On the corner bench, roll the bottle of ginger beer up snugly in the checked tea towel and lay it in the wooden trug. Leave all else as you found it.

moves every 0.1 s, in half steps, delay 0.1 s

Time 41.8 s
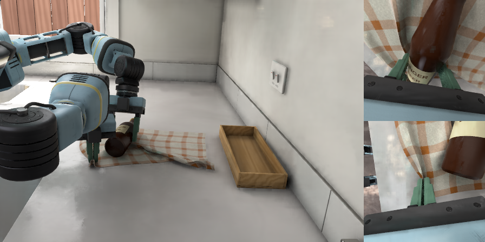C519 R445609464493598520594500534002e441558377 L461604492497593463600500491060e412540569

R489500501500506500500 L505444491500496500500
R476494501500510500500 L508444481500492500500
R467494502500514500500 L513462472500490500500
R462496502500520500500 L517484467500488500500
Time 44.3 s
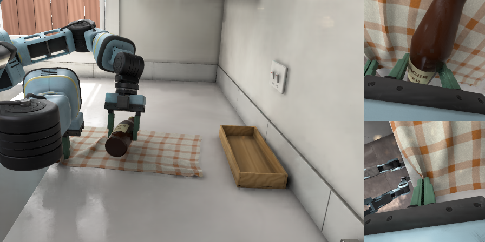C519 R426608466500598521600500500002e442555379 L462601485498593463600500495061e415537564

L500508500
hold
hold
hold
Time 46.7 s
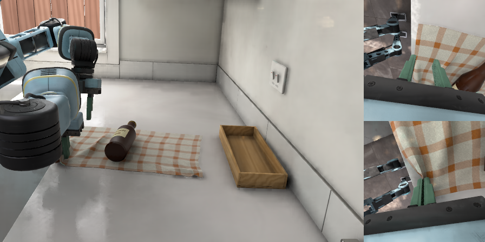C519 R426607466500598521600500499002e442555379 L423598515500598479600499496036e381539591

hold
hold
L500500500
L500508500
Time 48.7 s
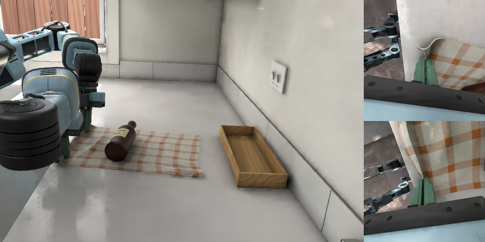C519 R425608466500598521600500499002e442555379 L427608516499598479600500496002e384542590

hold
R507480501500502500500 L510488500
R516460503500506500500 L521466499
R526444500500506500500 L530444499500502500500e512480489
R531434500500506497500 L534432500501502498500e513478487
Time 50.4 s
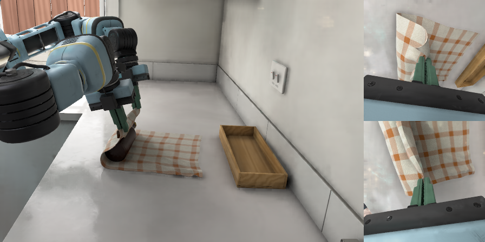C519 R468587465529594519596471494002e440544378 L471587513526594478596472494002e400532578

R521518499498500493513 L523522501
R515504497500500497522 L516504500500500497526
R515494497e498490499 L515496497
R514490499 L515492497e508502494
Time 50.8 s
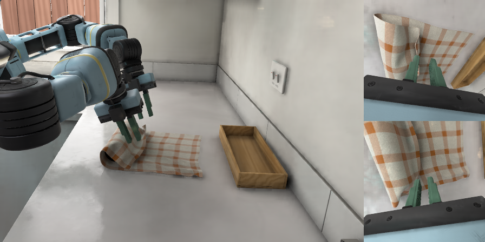C519 R474592464535592519594465494018e441547378 L477592513532592477594466494029e402534577

R507472501 L508484499e504498495
R497456500500502500540 L499476502500500500530e497494500
R487452500507514495540 L488456505e488486505
R482466500514526493532 L474450510500504500500e480488512
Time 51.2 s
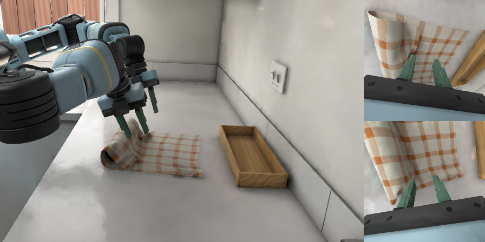C519 R475586464535592519594465494045e440543379 L479589513532592477594466494044e403533576

R479482501515530491500 L456464518500508500500
R479494501516532490500 L440482526500512500500
R479500501516532490500 L433492528500512500500
R479502501518530491500 L433494528499512502500
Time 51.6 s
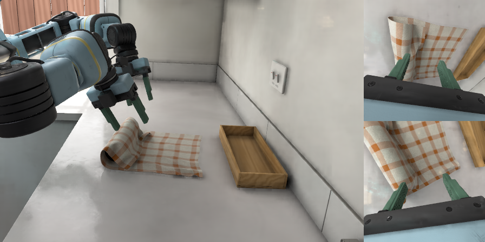C519 R471581464545587520587461470077e440540377 L470581516531592476593465489060e395532581

R479502501516530493500 L434494526500512503500
R479502501515532491500 L438494524502512501500
R479500501516532490500 L454496522500510500500
R477500499516532490500 L469498516499506502500
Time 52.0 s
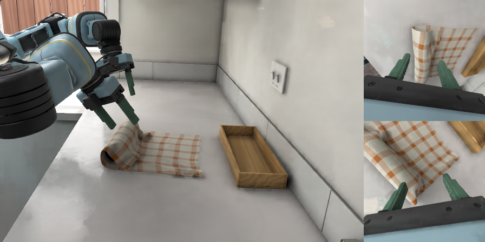C519 R466582464556581519574461445077e440541377 L455579522529592473592466480060e383535589

R478502498515530491500 L485500506
R480502499515530491500
R477500499518532491500 L500500500
R477500499518532491500
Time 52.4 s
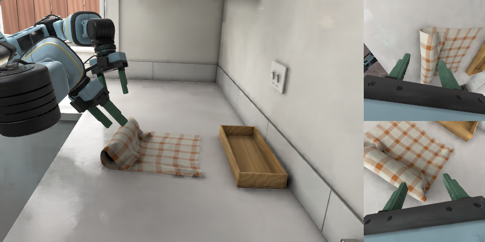C519 R461582464565574514556464425077e440542381 L451579524528592472591466478060e379537591

R477500499515532491500e500490531
R476500498515530491500e495466532
R477500497516530490500e489448532
R477502497516532490500e487448538
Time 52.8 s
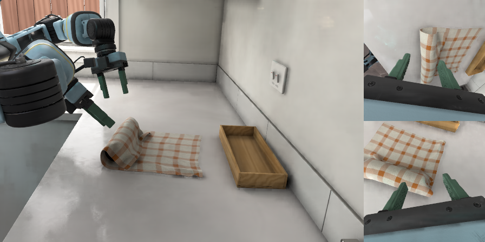C519 R456582464573568506534472410077e440539387 L451579524527592472592466478060e379537591

R477502497515532491500e483446543
R477502497515532491500e481448542
R477500497516532493500e476448545
R476500498516532493500e475454547
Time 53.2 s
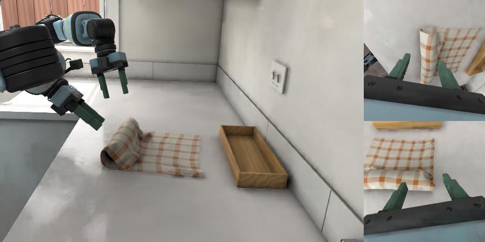C519 R451582463578562496509482402077e436527396 L451579524527592472592466478060e379537591

R476500498516532490500e476464548
R477500497516530490500e476470545
R480500496514524493500e476472535
R484502497508518496500e484484526
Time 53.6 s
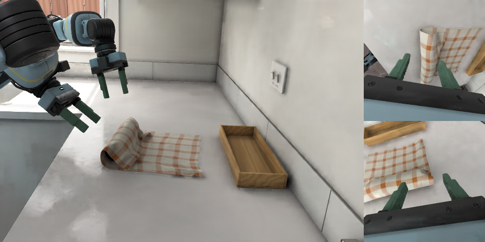C519 R446582462580558485485495401077e431519406 L451579524527592472592466478060e379537591

R493502499504510498500
hold
R500500500
hold
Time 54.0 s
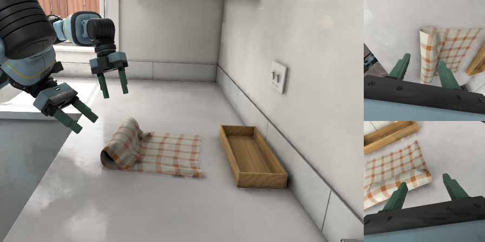C519 R444582462580557480476500403077e429517410 L451579524527592472592466478060e379537591

B501500501
B504500511
B510500528
B516500544
B519500551
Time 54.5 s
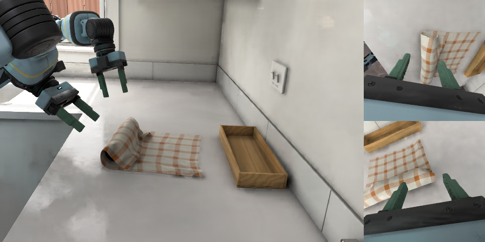C519 R445582466581557483480500402077e432517414 L449579528529592473592466482060e375537593

B517500547
B512500533
B505500514
hold
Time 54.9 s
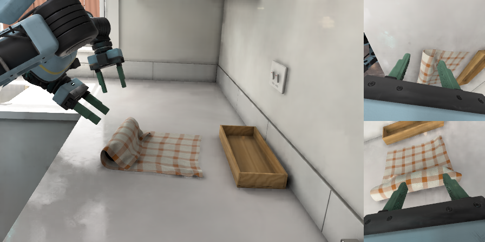C519 R450582482582557494494499400077e444517427 L446579544532592477594466495060e363537597

hold
hold
hold
hold
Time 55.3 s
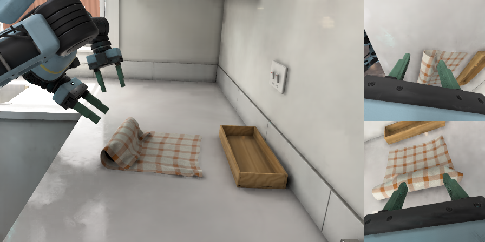C519 R449582482582557495494500400077e444517428 L445579544532592477594466495060e363537597

R497526503
R496554505
R502576504
R513586503e522568521
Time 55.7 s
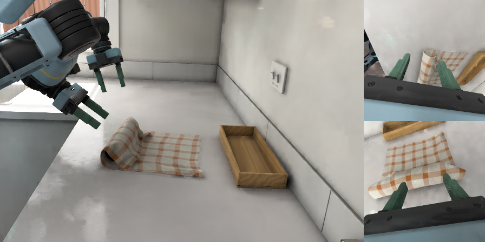C519 R449588482582557495494499400077e444520431 L445579544532592477594466495060e363537597

R534554500e522540495
R555510496e516502471
R565480494e514484457
R568472493e512478453
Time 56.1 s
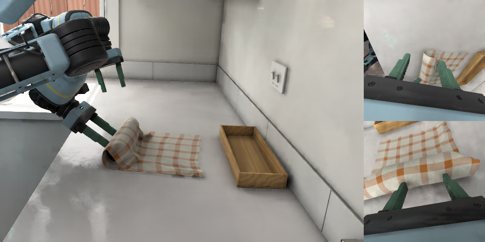C519 R456599482582557495494500400077e448528431 L445579544532592477594466495060e363537597

R569472495
R571476496
R572486494
R575498494e518516466
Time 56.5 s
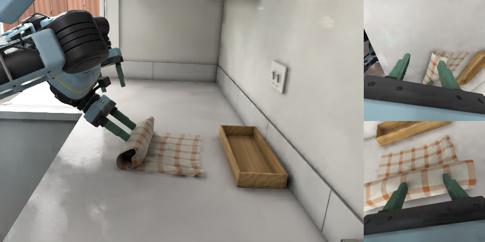C519 R471593481582557495494500400077e451524421 L445579544532592477594466495060e363537597

R576512493
R574520491
R570528493
R569530495
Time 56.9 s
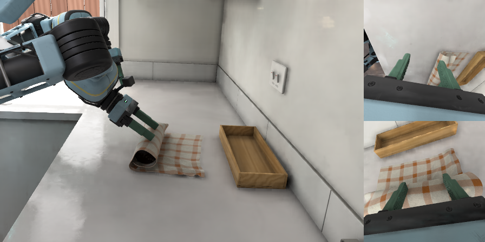C519 R488593480582556494494499400077e454527415 L445579544532592477594466495060e363537597

R568522496
R562518497e508518491
R547508497e503506497
R530494499
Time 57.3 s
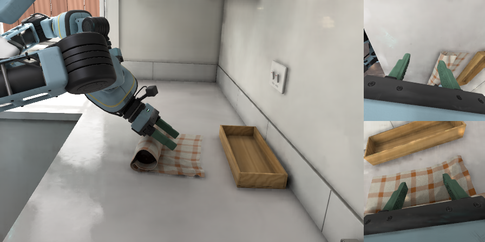C519 R503598479582557494494499400077e457533412 L445579544532592477594466495060e363537597

R510472500
R492452501
R453452503
R418466505
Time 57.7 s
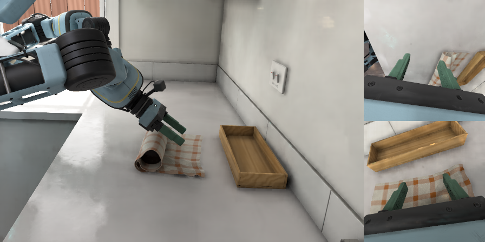C519 R506593479582557495494499400077e456530411 L445579544532592477594466495060e363537597

R397486509e485472519
R391502509e484478529
R398520507e487492538
R412536506e486498545
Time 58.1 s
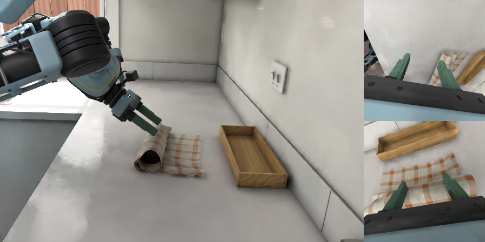C519 R485588480582557495494500400077e453524414 L445579544532592477594466495060e363537597

R451552503e494514539
R486556501e504526524
R500536500
R500512500
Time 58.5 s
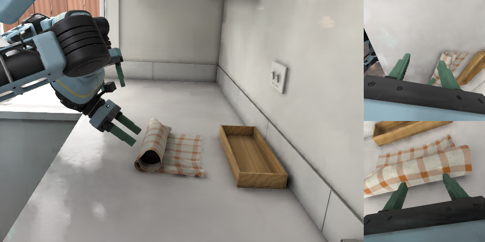C519 R473598481582557495494500400077e452527422 L445579544532592477594466495060e363537597

hold
R500500500
R503500500
R520504498
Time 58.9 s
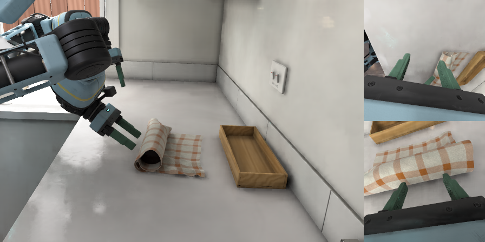C519 R473600481582557495494500400077e452528422 L445579544532592477594466495060e363537597

R539504496
R553490495
R559476497
R562470497
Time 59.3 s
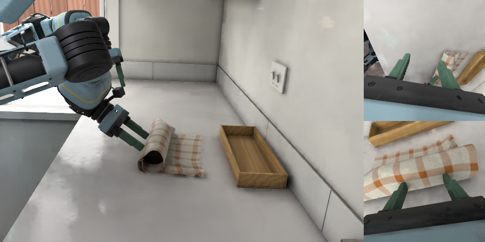C519 R479600480582557495494499400077e453528419 L445579544532592477594466495060e363537597

R565472496e501486477
R567480498
R565488496
R569498495
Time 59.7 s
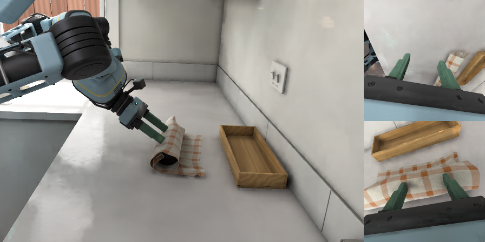C519 R494593480582557495494500400076e454526414 L445579544532592477594466495060e363537597

R570508493
R569516495
R566524495e507522501
R563528495
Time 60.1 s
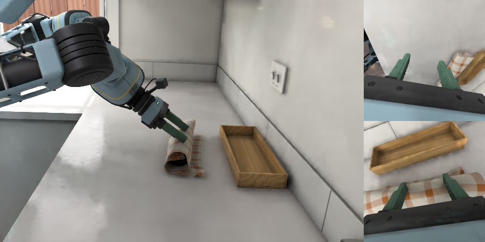C519 R510592479582556495494500400076e456530412 L445579544532592477594466495060e363537597

R564526498
R562522497
R557518497
R543508499
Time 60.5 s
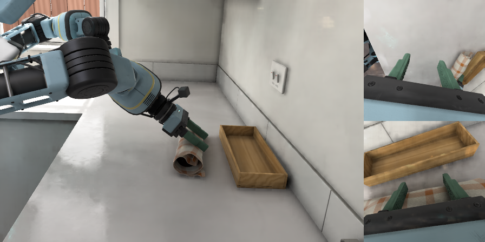C519 R524597478582557494494499400077e457536413 L445579544532592477594466495060e363537597

R524494499
R508470499
R497448500503502500500
R489446501510512503500e491468498
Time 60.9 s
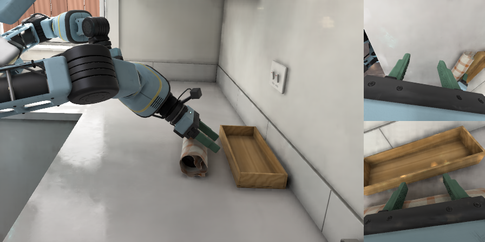C519 R530596478582557495494499400077e458537414 L445579544532592477594466495060e363537597

R486458501516522508500e491476505
R485476503521526509500e494488511
R486492504522528511500e496498515
R487498503522530511500e499508514
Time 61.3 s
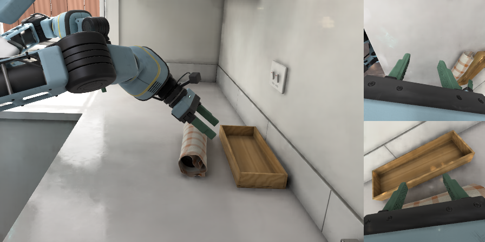C519 R528587478578562490480510403077e456532414 L445579544532592477594466495060e363537597

R486502501521530509500
R487502503521528509500
R486502504522528511500
R486504504522530511500
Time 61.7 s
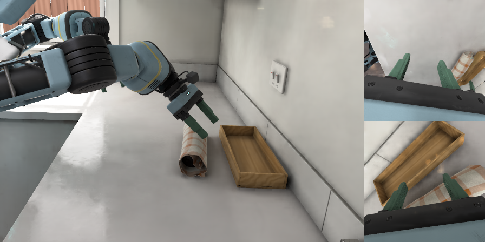C519 R525586479570570485458523412077e456534417 L445579544532592477594466495060e363537597

R486504504522530511500
R486502504522528511500
R486502504521528509500
R486502504521528509500
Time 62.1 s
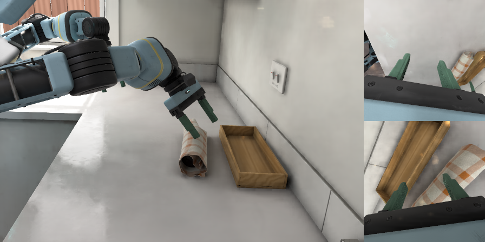C519 R522587479560578483437533429077e456536419 L445579544532592477594466495060e363537597

R485502506522528511500
R486500504522528511500
R485502506521528509500
R486502507521530509500
